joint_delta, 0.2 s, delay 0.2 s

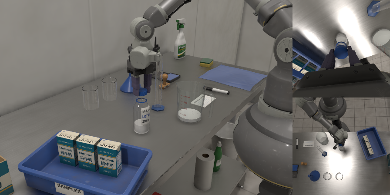R joints 25 54 54 106 -56 52 -109, 499 116 172, 0 0 -100, -24 -97 0, 41. Torso joints 305. Camera -103 870 594, 55 -72 -42, -79 -61 1

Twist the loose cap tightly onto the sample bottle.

R497517495501478493514490
